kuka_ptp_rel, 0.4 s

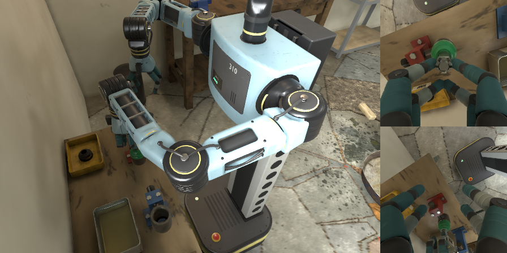R joints 88 78 -76 143 -81 97 95, 309 -238 226, 0 1 -100, -87 50 1, 56, tips 19 -36 131, 19 36 131, -19 37 131, -19 -36 131. L joints 78 4 -81 85 -102 96 148, 428 -64 155, -1 0 -100, 35 94 0, 18, tips 18 17 130, 19 -17 130, -19 -5 127, -19 6 127. Torso joints 732. Base. Camera 457 494 778, -28 -63 -72, -91 41 0

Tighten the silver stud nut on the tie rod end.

R: PTP_REL {A1 -0.01, A2 0.07, A3 -0.01, A4 -0.01, A5 -0.01, A6 -0.02, A7 -0.08}
R: GRIP(56.0)
L: PTP_REL {A1 1.23, A2 -1.06, A3 -1.69, A4 -0.35, A5 1.27, A6 -1.11, A7 -26.92}
L: GRIP(2.7)
L: SET_index({index_x 0.0, index_y -1.0, index_z 1.0})
L: SET_middle({middle_x 0.0, middle_y -1.2, middle_z 0.1})
L: SET_ring({ring_x 0.0, ring_y 1.0, ring_z 0.0})
